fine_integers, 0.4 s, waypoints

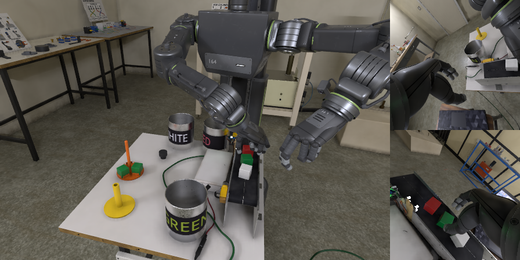R 414 205 804, -14 -8 -99, -52 85 0, 44, tips 13 10 105, 20 67 105, 5 67 105, -8 34 55, -18 33 50. L 548 340 902, 0 0 -100, -77 64 0, 44, tips 13 -11 104, 20 -68 106, 5 -68 105, -8 -34 55, -19 -34 49. Base. Camera 1010 344 1196, -77 -42 -48, -48 87 2
41372,20511,80371,8103,-28742,596,4415,1292,1049,10460,1954,6719,10535,514,6729,10510,-848,3351,5537,-1759,3302,4988,54800,34044,90222,13262,-28477,37,4429,1262,-1083,10447,2007,-6789,10554,524,-6755,10539,-848,-3377,5538,-1862,-3370,4922,0,0,0

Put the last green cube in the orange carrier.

41446,20385,79569,8099,-28770,594,4385,1337,997,10461,1951,6706,10533,506,6698,10504,-855,3340,5537,-1796,3295,4911,54797,34032,90219,13264,-28476,33,4446,1270,-1032,10444,2004,-6812,10552,522,-6758,10536,-854,-3406,5497,-1833,-3365,4898,-1,1,1
